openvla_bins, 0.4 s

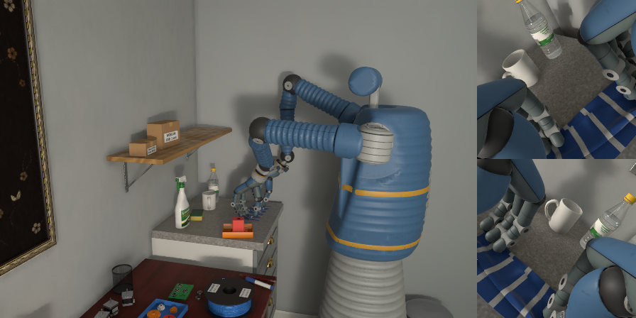R 139 255 2291, 1 98 21, -99 -3 16, 0, tips 26 65 199, 38 79 200, 7 77 198, -22 81 193. L 66 290 2124, 9 98 15, 83 1 -56, 40, tips 26 -41 198, 37 -108 199, 7 -108 199, -22 -108 194. Camera 1637, 0 -98 -21

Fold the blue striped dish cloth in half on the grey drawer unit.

128 128 128 128 128 128 1 128 128 128 128 128 128 128 128 128 128 128 128 128 130 128 128 128 128 67 128 128 128 128 128 128 128 128 128 128 128 128
